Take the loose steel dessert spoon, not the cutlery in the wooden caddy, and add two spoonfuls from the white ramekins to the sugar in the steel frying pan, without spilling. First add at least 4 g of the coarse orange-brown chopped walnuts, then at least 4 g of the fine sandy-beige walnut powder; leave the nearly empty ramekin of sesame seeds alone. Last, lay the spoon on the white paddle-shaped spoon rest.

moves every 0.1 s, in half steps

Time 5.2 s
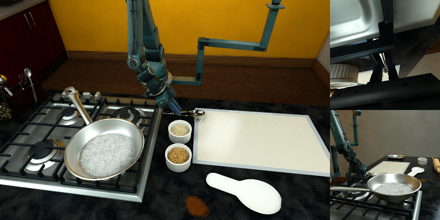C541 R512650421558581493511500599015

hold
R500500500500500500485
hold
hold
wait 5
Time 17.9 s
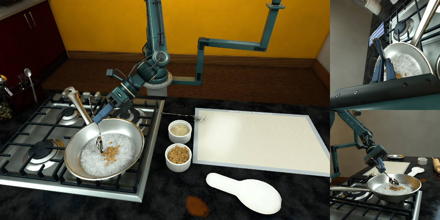C541 R441612369427548450490564576008

R505494506498504494500
R512488514494508490500
R527476525491512481500
R544468536490514474500
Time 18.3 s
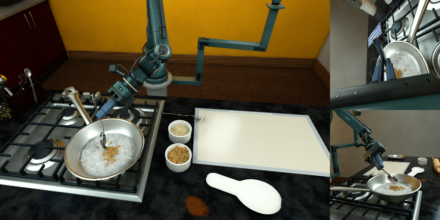C541 R444610371429551452498567574008

R562470544491510471500
R575478549492504473500
R582488551495498476500
R586496550496494480500
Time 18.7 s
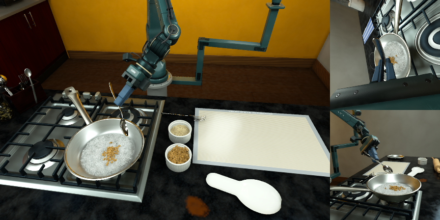C541 R460605382439562451515570570008

R585504548498490483500
R585512546500488484500
R583520544499486487500
R585526543501484489500
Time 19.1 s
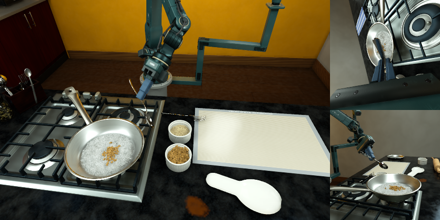C541 R477607391449567445516569570008

R582534540503482492500
R578542535503482495500
R566548527505484496500
R552548521503488497500
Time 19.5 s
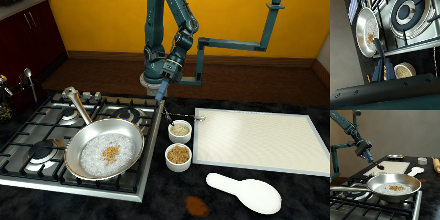C541 R490615398458569442511568573008

R533540514503492497500
R518528508500496497500
R507514505
hold
